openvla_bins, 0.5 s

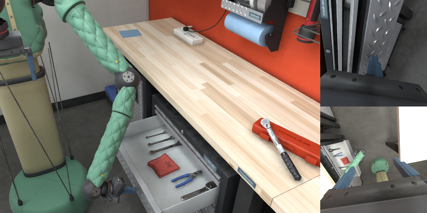R -394 -68 763, -1 83 56, -89 25 -38, 110. L -124 389 1353, 77 20 60, -45 84 30, 0. Camera 1139, 1 -83 -56

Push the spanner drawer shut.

127 128 128 128 128 128 255 177 114 149 128 128 128 1
